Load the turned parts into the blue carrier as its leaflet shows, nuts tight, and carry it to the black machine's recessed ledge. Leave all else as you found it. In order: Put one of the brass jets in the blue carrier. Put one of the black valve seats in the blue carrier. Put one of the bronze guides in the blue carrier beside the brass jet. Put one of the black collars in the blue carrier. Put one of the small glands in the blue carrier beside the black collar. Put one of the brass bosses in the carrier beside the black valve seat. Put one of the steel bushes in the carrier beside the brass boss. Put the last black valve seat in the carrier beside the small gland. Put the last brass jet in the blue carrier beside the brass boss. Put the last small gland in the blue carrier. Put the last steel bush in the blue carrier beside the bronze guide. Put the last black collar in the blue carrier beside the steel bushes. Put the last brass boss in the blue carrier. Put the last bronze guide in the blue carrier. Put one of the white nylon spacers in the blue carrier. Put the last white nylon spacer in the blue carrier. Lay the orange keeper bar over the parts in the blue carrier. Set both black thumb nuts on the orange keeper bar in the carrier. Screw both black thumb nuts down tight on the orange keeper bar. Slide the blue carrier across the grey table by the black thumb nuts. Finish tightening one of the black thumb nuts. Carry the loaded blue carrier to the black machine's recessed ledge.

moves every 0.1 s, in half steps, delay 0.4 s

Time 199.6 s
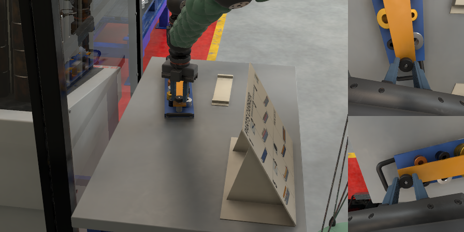C528 R505717782501600500492500400029e617642839 L505717687500600500590500456029e538589588

R497498499501610502500 L503498498500612500500
R498498501501610502500e498534468 L503498498500612500500e498502518
R500498500501608502500 L503498498500608500500
R500498500501610502500 L503498498500610500500
R500498500501610502500e498540463 L503498498500610500500
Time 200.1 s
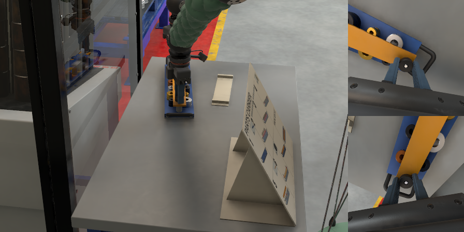C528 R505717782501600500413500451029e619650835 L505717687500600500513500401029e537586589

R500498500500602500510 L503498498500602500510
R501498502500570500509 L503498498500570500509
hold
hold
hold
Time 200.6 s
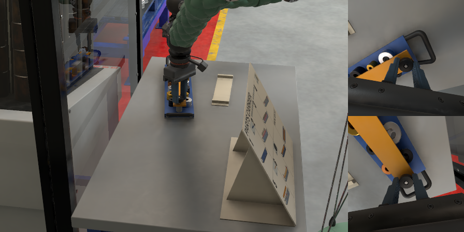C528 R504717782500600500409500542029e622659829 L505717687500600500425500434029e537585590

hold
R501494497501492502500 L502496499500492500500e496506517
R502494496501456502500 L501496497500456500500
R502494496500416500500e474468512 L501496497500414500500
R502496499500394500500 L502498496500392500500
